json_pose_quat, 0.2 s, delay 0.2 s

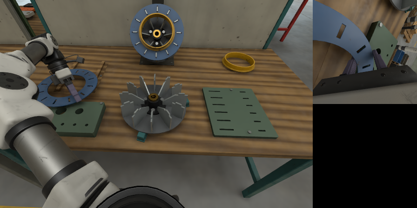R 768 181 45, -49 -23 -84, -75 -37 54, 46. Base. Camera 248 -20 499, 65 -18 -74, -26 -97 0
{"arm": {"position": [0.768, 0.181, 0.045], "rotation": [0.236, 0.814, -0.508, -0.155], "gripper": 0.046}, "base": [0.000, 0.000, 0.000]}

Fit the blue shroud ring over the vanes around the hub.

{"arm": {"position": [0.770, 0.182, 0.058], "rotation": [0.212, 0.821, -0.514, -0.132], "gripper": 0.036}}
